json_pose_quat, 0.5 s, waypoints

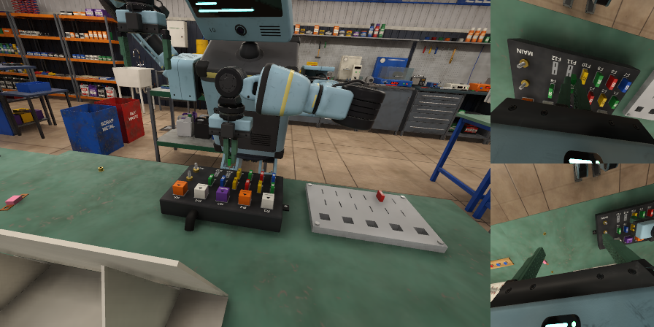R 350 -253 335, 0 0 -100, 0 100 0, 110. L 410 4 103, 0 1 -100, 0 100 1, 8. Base. Camera 969 126 371, -89 -12 -44, -17 98 6
{"right": {"position": [0.350, -0.253, 0.335], "rotation": [0.000, 0.000, 1.000, 0.000], "gripper": 0.110}, "left": {"position": [0.410, 0.004, 0.103], "rotation": [0.001, -0.001, -1.000, -0.003], "gripper": 0.008}, "base": [0.000, 0.000, 0.000]}

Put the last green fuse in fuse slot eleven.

{"left": {"position": [0.408, 0.000, 0.091], "rotation": [0.000, 0.001, -1.000, 0.001], "gripper": 0.000}}
